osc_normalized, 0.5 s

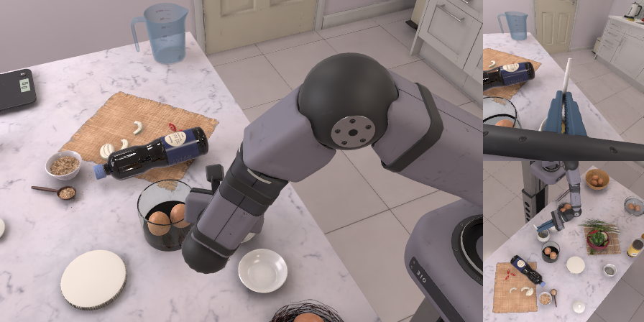R 293 -369 132, -49 -73 -48, -83 56 0, 6. Camera 520 163 809, -27 -63 -73, -92 40 0

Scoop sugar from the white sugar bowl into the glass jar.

[-0.030, -0.050, -0.098, 0.189, -0.122, 0.003, 0.99]
